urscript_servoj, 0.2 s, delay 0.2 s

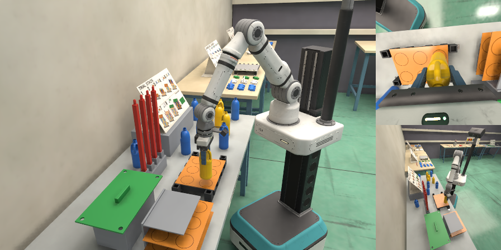R joints 0 36 113 0 32 50, 550 1 183, 0 0 -100, 77 64 0, 54. Torso joints 549. Base. Camera 1151 886 868, -45 -78 -43, -85 52 -5
servoj([-0.0016, 0.6241, 1.9657, 0.0057, 0.5554, 0.8707])
rq_move(130)
set_torso([0.549])
set_base([0.000, 0.000, 0.0000])

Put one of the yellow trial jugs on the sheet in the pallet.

servoj([-0.0054, 0.6751, 1.9565, 0.0084, 0.5099, 0.8732])
rq_move(138)
